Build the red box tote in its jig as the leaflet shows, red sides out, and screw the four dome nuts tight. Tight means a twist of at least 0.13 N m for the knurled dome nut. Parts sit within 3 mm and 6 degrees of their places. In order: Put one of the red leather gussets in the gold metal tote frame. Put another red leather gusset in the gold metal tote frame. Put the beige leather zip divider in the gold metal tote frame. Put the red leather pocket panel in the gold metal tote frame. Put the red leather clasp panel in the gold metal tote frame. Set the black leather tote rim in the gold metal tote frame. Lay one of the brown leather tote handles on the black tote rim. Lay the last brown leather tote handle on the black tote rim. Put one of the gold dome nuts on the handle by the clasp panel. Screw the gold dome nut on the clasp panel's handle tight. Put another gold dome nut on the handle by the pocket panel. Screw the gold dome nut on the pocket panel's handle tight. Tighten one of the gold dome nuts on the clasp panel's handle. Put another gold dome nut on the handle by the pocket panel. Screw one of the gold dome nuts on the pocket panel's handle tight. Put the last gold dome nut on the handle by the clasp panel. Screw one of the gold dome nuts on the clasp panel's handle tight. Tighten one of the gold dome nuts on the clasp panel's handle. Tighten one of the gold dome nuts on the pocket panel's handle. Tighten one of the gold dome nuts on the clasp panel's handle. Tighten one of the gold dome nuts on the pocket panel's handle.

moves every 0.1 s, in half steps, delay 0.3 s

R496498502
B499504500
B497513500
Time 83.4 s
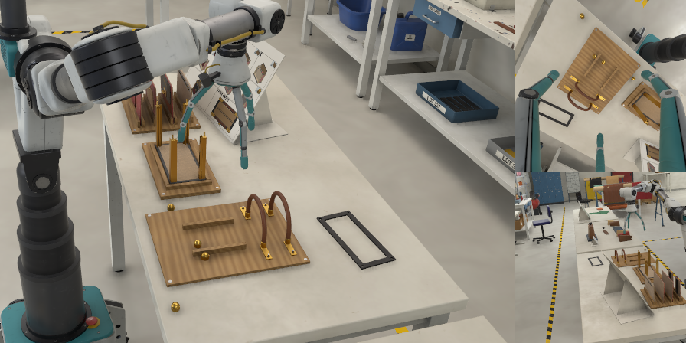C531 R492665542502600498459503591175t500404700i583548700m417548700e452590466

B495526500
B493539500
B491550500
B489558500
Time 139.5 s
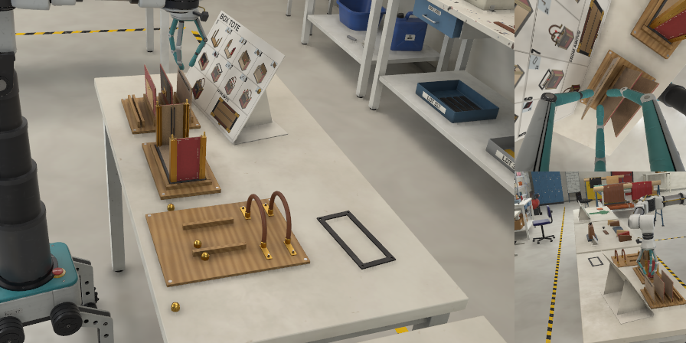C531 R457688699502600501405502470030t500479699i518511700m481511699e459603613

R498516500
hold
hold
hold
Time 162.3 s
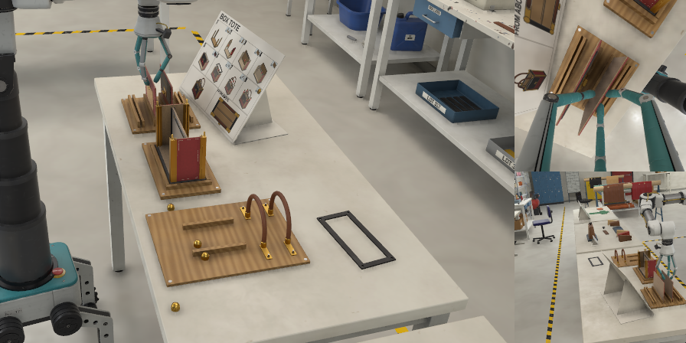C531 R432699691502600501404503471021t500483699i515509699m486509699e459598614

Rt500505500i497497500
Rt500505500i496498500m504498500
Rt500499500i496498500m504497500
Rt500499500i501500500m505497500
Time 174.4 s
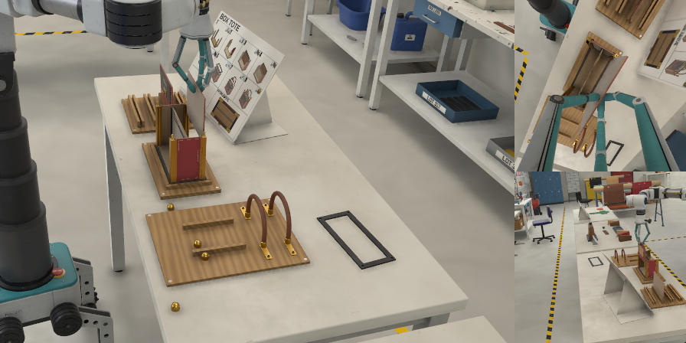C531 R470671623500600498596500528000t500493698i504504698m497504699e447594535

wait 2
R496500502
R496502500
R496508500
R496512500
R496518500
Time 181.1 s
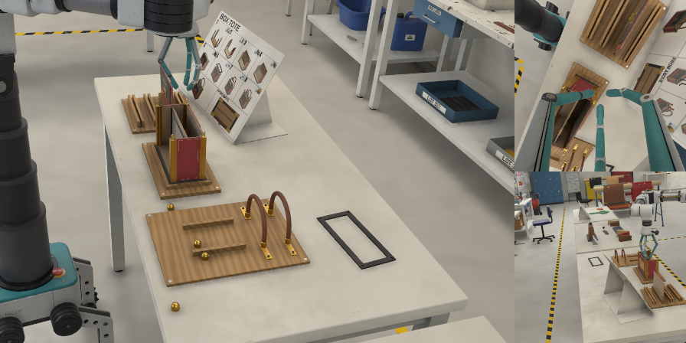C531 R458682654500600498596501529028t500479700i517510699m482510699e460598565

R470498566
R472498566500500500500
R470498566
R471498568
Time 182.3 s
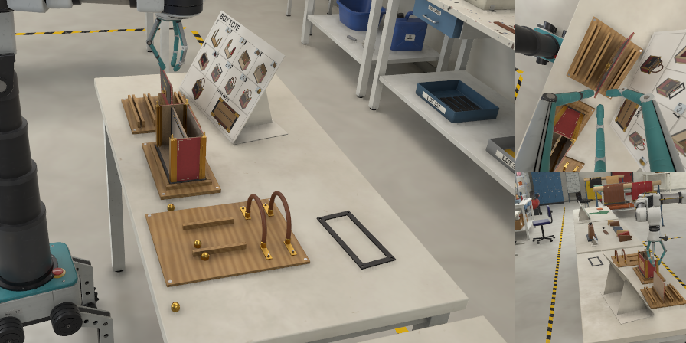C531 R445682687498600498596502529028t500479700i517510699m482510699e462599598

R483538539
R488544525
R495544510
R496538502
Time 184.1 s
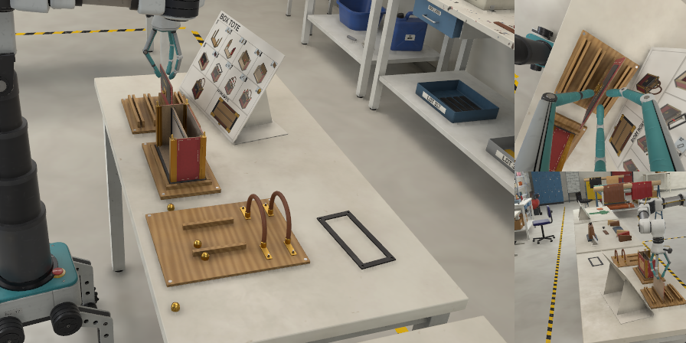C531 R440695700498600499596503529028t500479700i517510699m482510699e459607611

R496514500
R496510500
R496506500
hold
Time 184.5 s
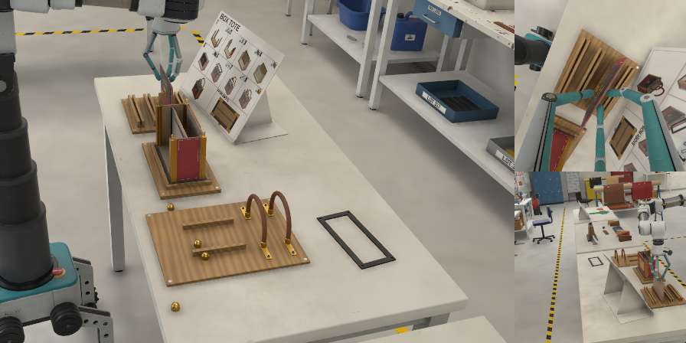C531 R440698700498600499596503529028t500479700i517510699m482510699e459608612

hold
Rt500505500i496497500m504498500
hold
Rt500505500i496497500m504498500
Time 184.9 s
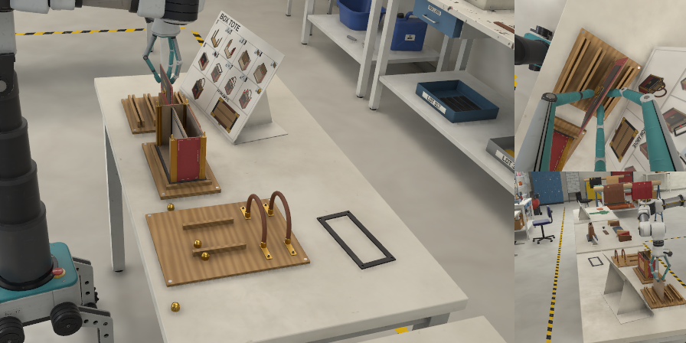C531 R440699700498600499596502529028t500479700i517510699m482510699e459609612

Rt500505500i495497500m504497500
Rt500505500m504497500
Rt500505500i495498500m504497500
Rt500505500i495497500m504498500
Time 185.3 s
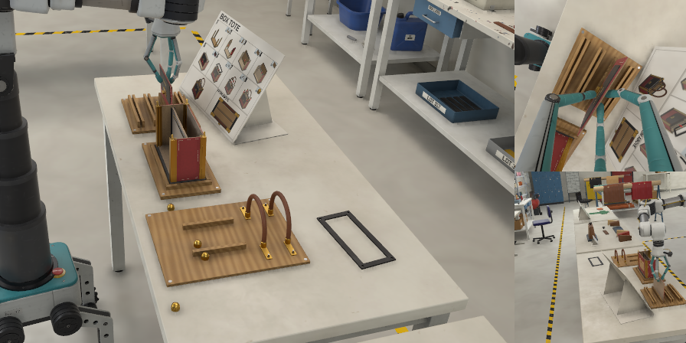C531 R440699700498600499596502529019t500485699i514508700m486508699e459609612

Rt500501500i495497500m504498500
Rt500499500i495496500m505497500
Ri494496499m500500499
Rt500508497i491495496m508495497
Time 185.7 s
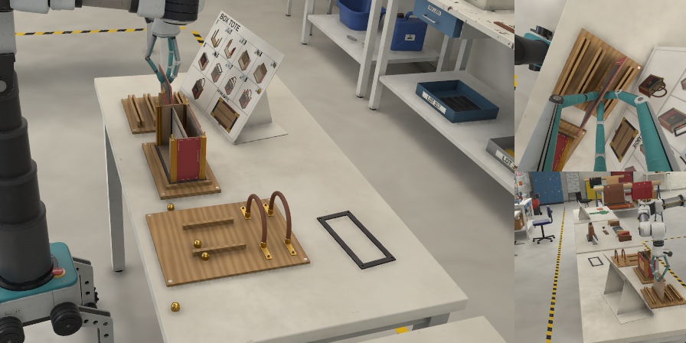C531 R440699700498600499596502529009t500490700i509506700m490506700e459609612

Rt500522491i476486487m523487488
Rt500534484i463478476m537478478
Rt500536482i460475472m540476474
Rt500534483m538476475
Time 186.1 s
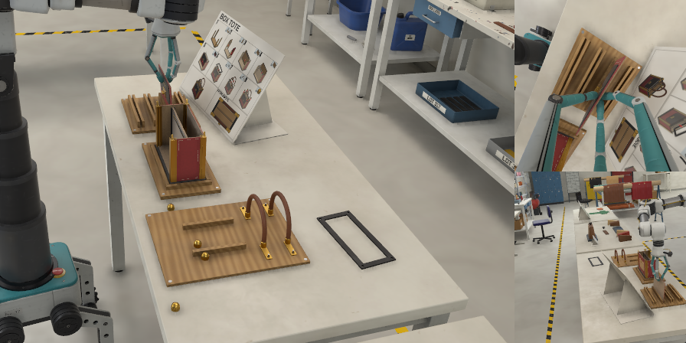C531 R440699700498600499596502529004t500489700i505504700m494504699e459609612

R496492500t500533484i461475473
R496486500
R496476500
R496468500
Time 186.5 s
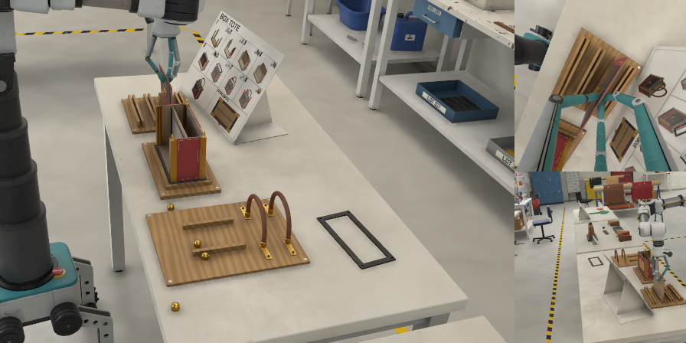C531 R440699700498600499596502529000t500492698i503504699m496504698e459609612

R496456500
R498446500
R496436502
R496430500
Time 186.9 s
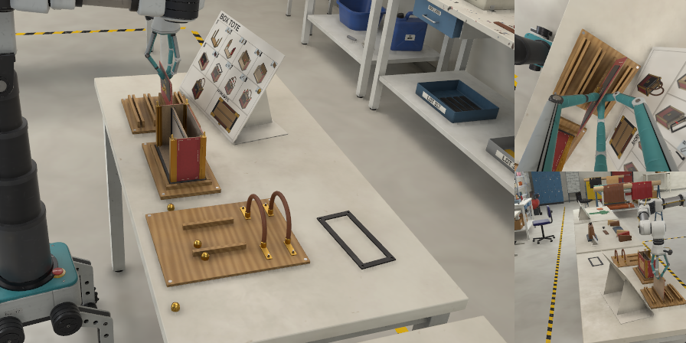C531 R440696700498600499596502529000t500492698i503504699m496504698e459608611

R496426500
R498424500
R496424500
R498424502
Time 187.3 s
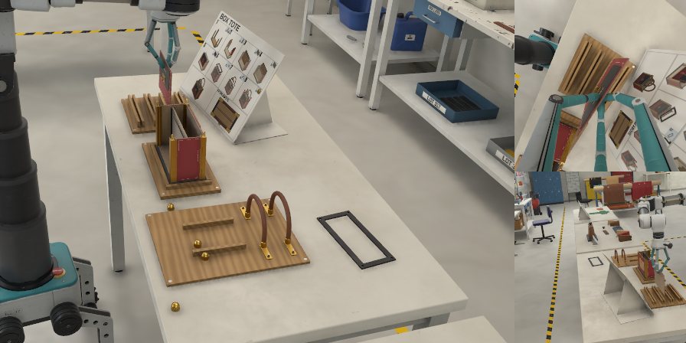C531 R440686700498600499596502530000t500493698i503504699m496504698e459603611

R496426502
R498424502
R498424498
R499426490
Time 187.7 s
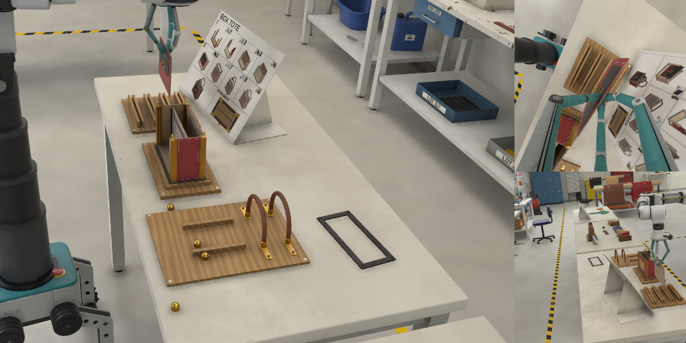C531 R440675700498600499596502529000t500493698i503504699m496504698e459597610

R500432476
R501442462498500502500
R504458446
R506474435
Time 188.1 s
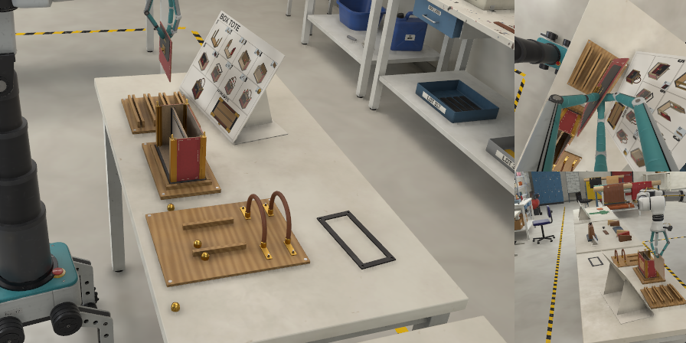C531 R440663699498600499596502529000t500493698i503504699m496504698e459591610

R507486431
R507494429e509496425
R505496429
R505498429
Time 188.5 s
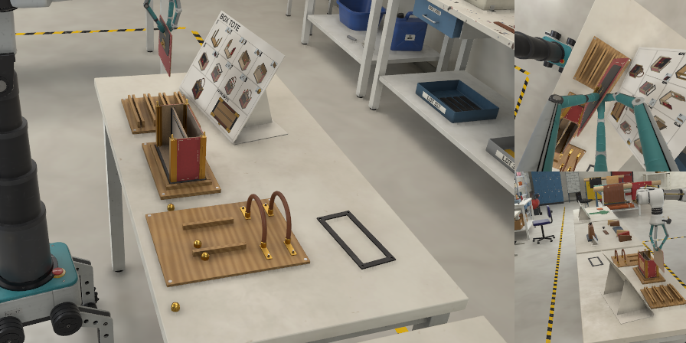C531 R441657690497600498596503529000t500493697i503504699m496504698e460588603

R503498430498500502500
R503498430
R505496429
R505498427
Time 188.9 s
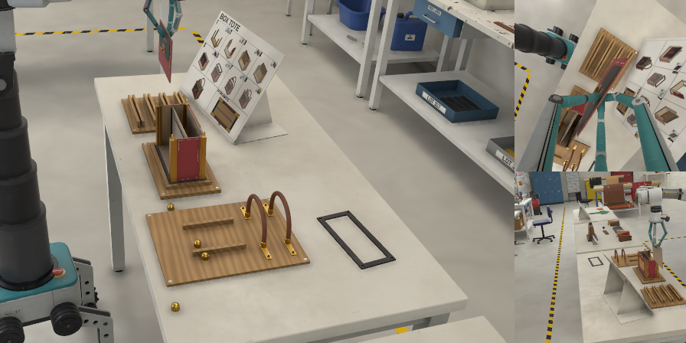C531 R443656679497600498595503530000t500493697i503504699m496504698e462587591

R505498427
R505498427
R505498427498500502500
R505496427
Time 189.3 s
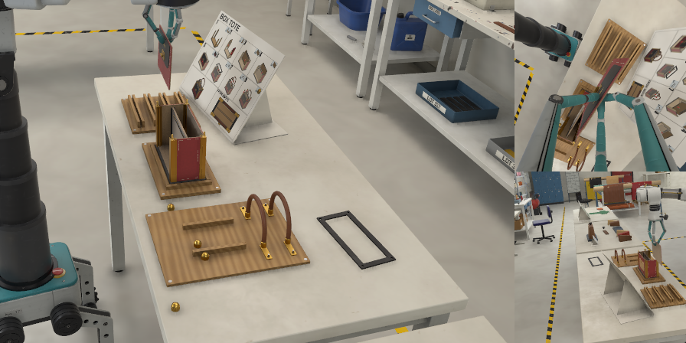C531 R444656667496600498595504529000t500493697i503504699m496504698e462588579

R505496427
R503498428
R505498427e474500418
R505498429
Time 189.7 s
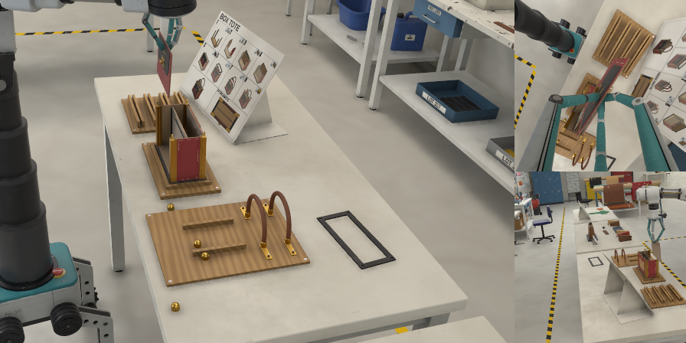C531 R446656655495600498595505530000t500493697i503504699m496504698e460590567

R505498429
R505498429498500502500
R505498429
R507498429
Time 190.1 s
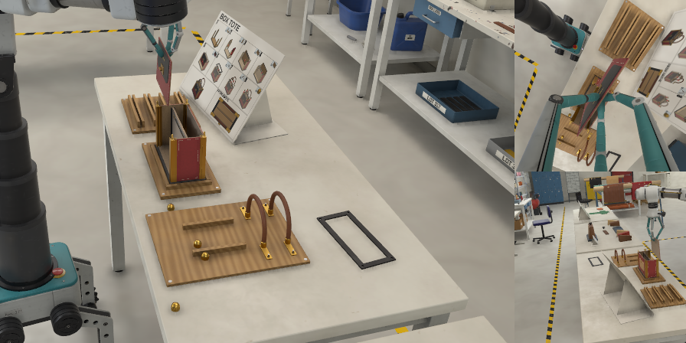C531 R447657643495600498595505529000t500493697i503504699m496504698e456590555

R505496429
R505496429
R504500434
R502504440
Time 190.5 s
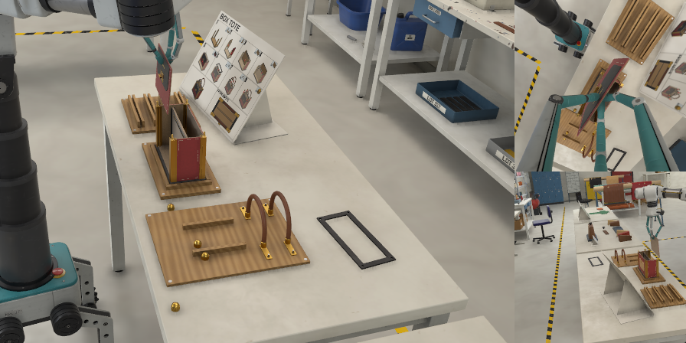C531 R448657631494600497595506529000t500493697i503504699m496504698e452591543

R501508452e464506446
R502512464
R501514478
R499514490
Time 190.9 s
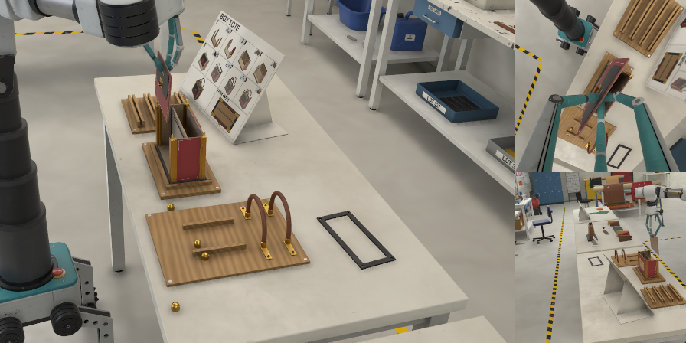C531 R449657620494600498595506530000t500493697i503504699m496504698e445593533

hold
hold
R496498502
hold
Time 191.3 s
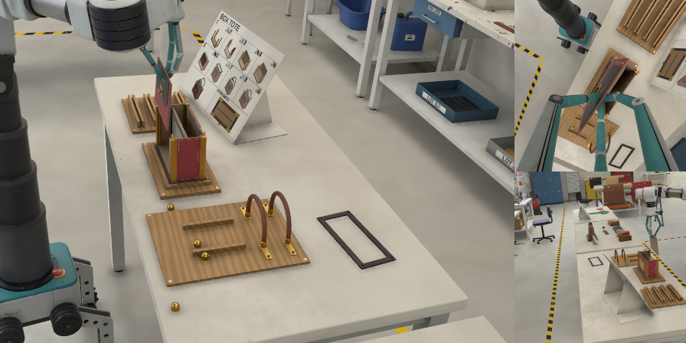C531 R450660616494600497595506529000t500493697i503504699m496504698e442594528

hold
R496498502502500500500
R496500502
R496502502502498498500
R496504500502498496500
R496506500502498494500
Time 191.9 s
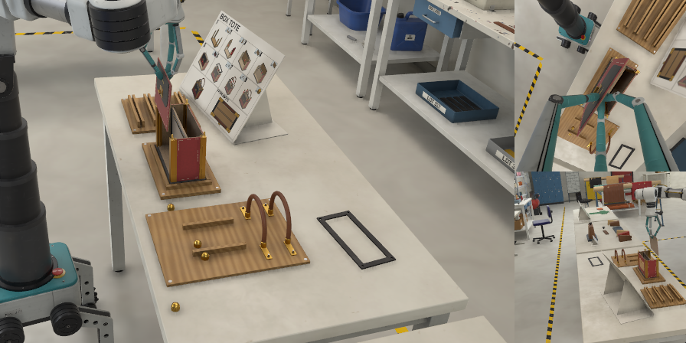C531 R450660617494600497595506529000t500493697i503504699m496504698e442594528

R496508500
R496508500502500494500
R496508502
R496506502502498494500
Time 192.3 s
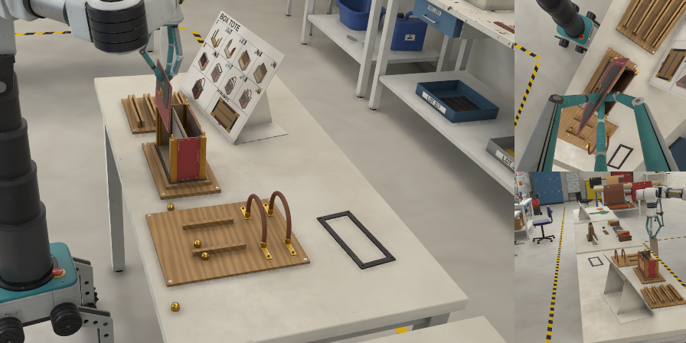C531 R450661617496600499595504530000t500493697i503504699m496504698e442594527

R496506502
R496504500502498496500
R496504500
R496500500502500498500
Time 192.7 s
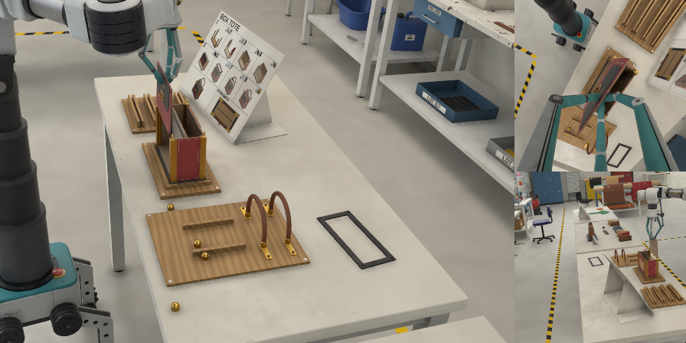C531 R450663617499600499595501531000t500493697i503504699m496504698e441595527

hold
R496498502
hold
hold
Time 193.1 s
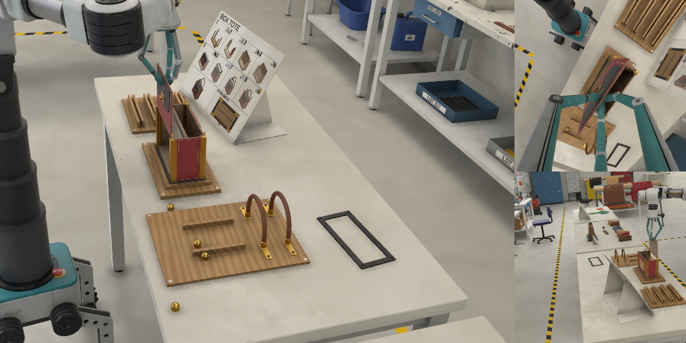C531 R450664617500600500595500531000t500493697i503504699m496504698e440595526

hold
R496500502498500498500
hold
R496500502
R498502502
R496504500
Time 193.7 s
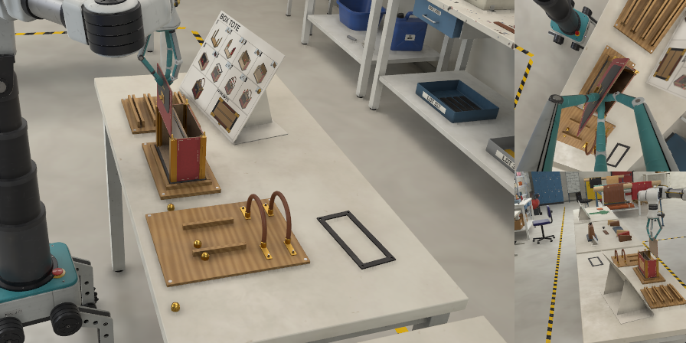C531 R450664617501600500595499531000t500493697i503504699m496504698e440595526

R496506500
R496508502
R496510502
R498512502
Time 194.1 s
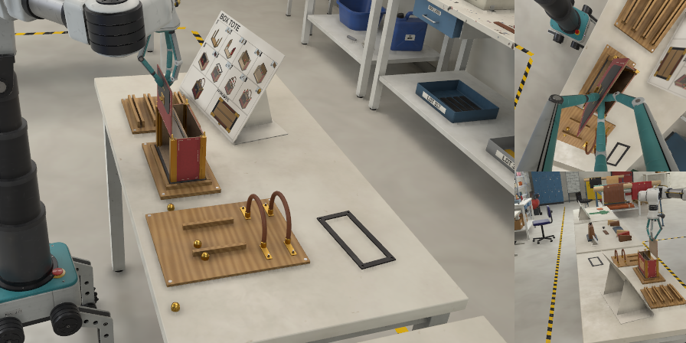C531 R450665617501600499595499531000t500493697i503504699m496504698e441596526

R498514500
R498514500
R496514500
R496512500
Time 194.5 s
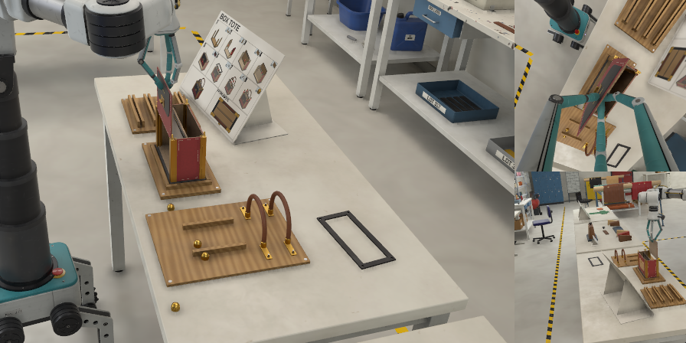C531 R450667617501600500595499531000t500493697i503504699m496504698e441596526

R496510500
R496506500
hold
R496500502
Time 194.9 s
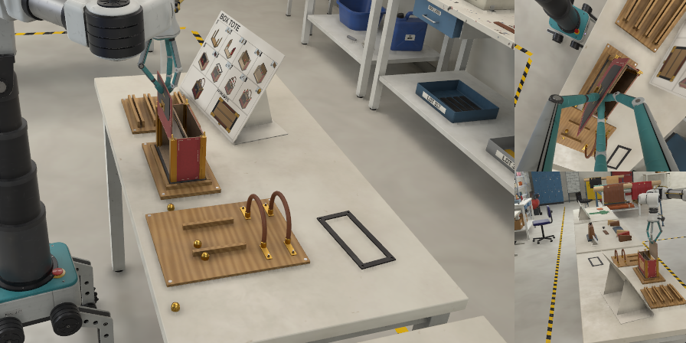C531 R450670617501600499595499531000t500493697i503504699m496504698e441597526

hold
hold
hold
R496500502
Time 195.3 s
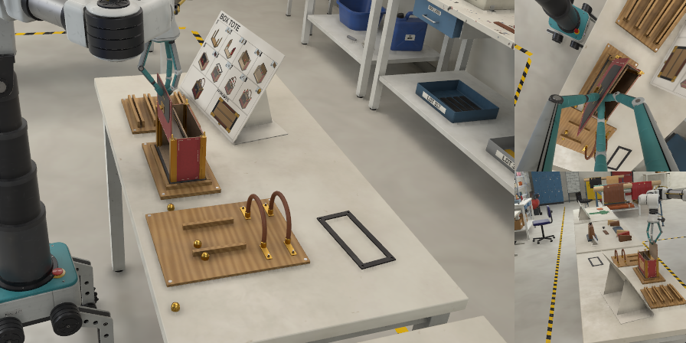C531 R450671616501600500595499531000t500493697i503504699m496504698e440597526

R496502502
R498508502
R498512500
R498518500
R498522500
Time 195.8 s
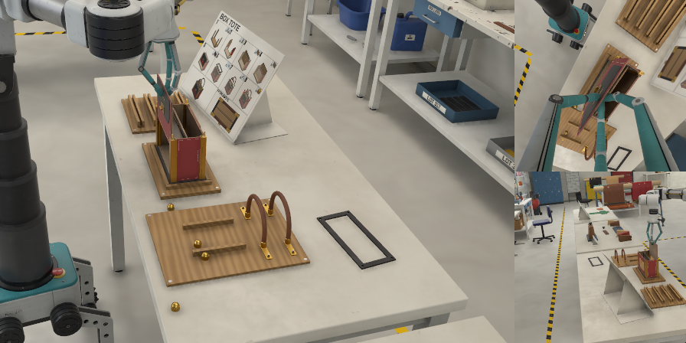C531 R450672617501600500595499531000t500493697i503504699m496504698e441598526

R496526500
R496528502
R496530500
R496530500
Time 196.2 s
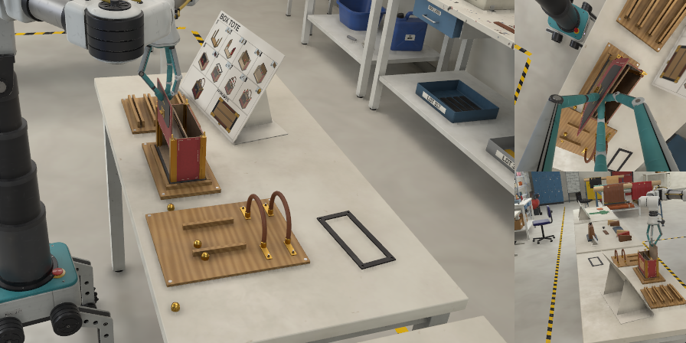C531 R450675616501600499595499531000t500493697i503504699m496504698e441599526

R498530502e496504494
R498530502
R498530502
R496528502
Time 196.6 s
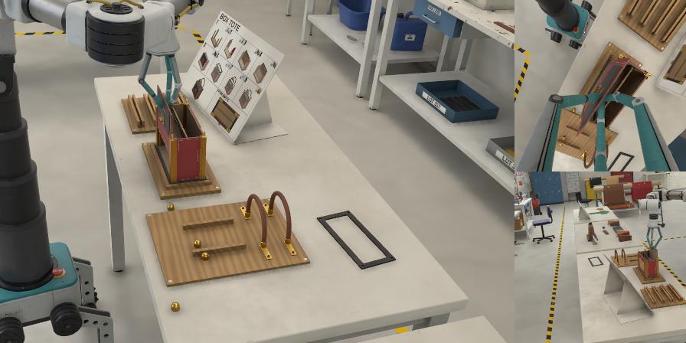C531 R450680616501600499595499531000t500493697i503504699m496504698e441600526

R496528502
R496528502
R496528502
R496528500
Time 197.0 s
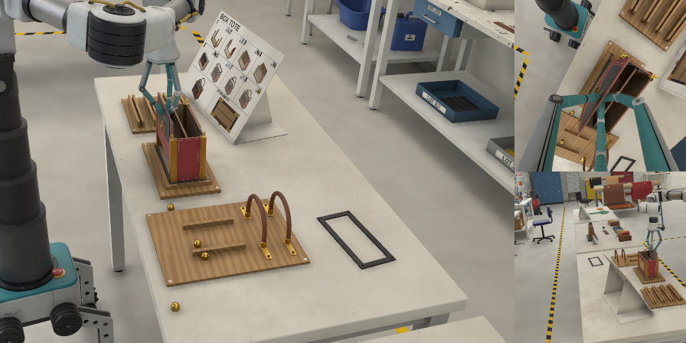C531 R450686617501600499595499531000t500493697i503504699m496504698e441601526

R496528500
R496526500
R496524500
R498520500
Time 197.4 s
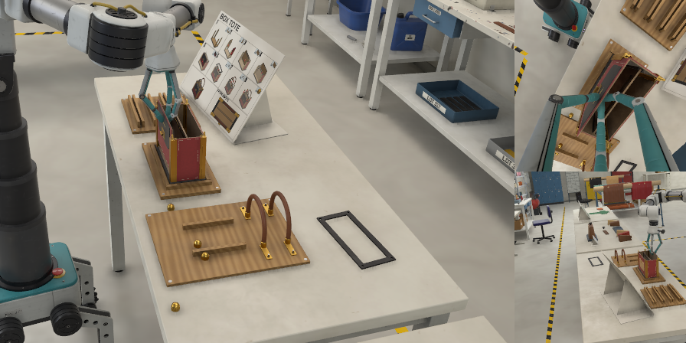C531 R450691617501600499595499531000t500493697i503504699m496504698e441603527

R498514500
R498508502
R498504502
hold
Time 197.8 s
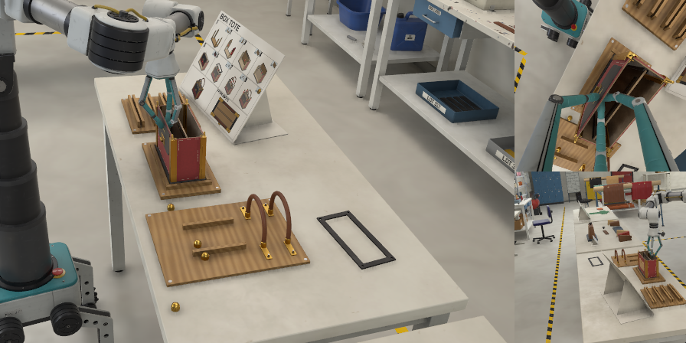C531 R450695617501600499595499531000t500493697i503504699m496504698e441604527

hold
Rt500525489i470481482m529482483
Rt500509497i489493495m510493495
Rt500499500i501500500m499500500
Rt500499500i501500500m499500500
Rt500499500i501500500m499500500
R496500500t500499500i502501500m498501500
Rt500494500i506503500m494503500
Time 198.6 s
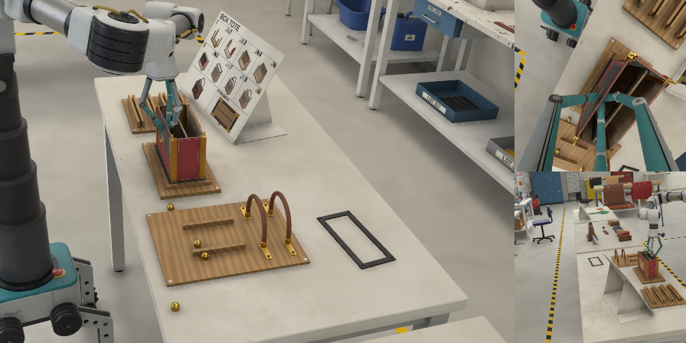C531 R450696617501600500595499531003t500491698i504505699m495505698e441605527

Rt500490501i509504500m492503501
Rt500490501i509503500m492503501
Rt500497501i506501500
R496496502t500501500
R498488502m499500500
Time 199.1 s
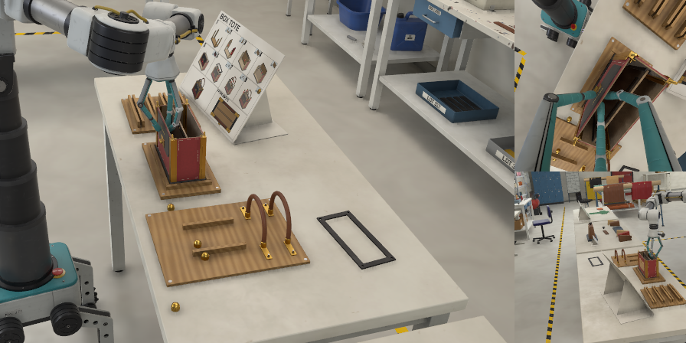C531 R450696616501600500595499531019t500482699i512509699m488508699e441605527

R498476502500502502500t500501500
R498462502
R498452502
R498446502498500502500
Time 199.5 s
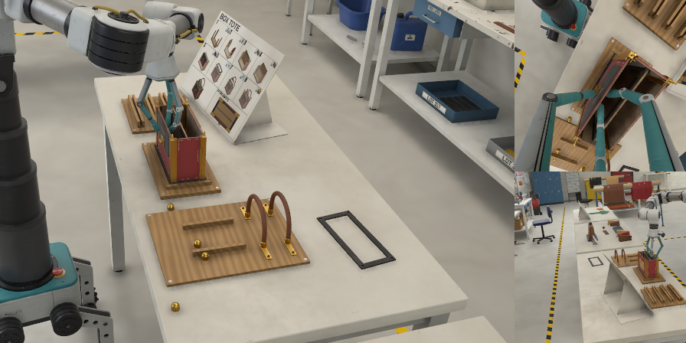C531 R450696617501600500595499531024t500481699i516509699m485509699e441605527

R498442502498500502500
R498442500498502504500
R496442500
R496448500
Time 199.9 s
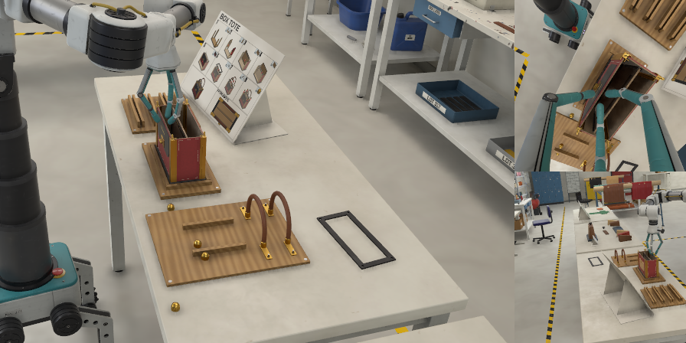C531 R450688617500600499595500531024t500481699i516509699m484509699e441603527

R496458500e496482494
R496474502498500502500
hold
hold
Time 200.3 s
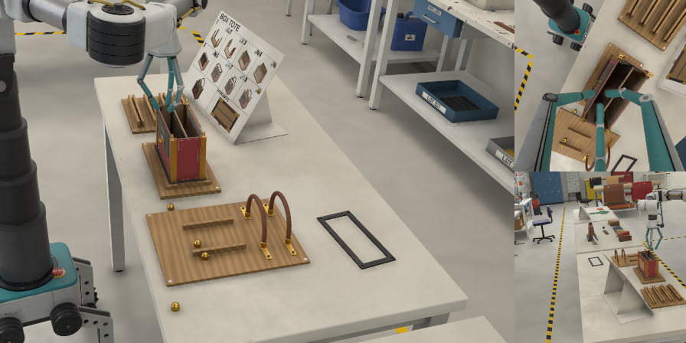C531 R450680616498600499595502530024t500481699i516509699m484509699e441601526

hold
Rm499500500
Rt500489503i510506503m490505503
Rt500464506i532518506m468518506
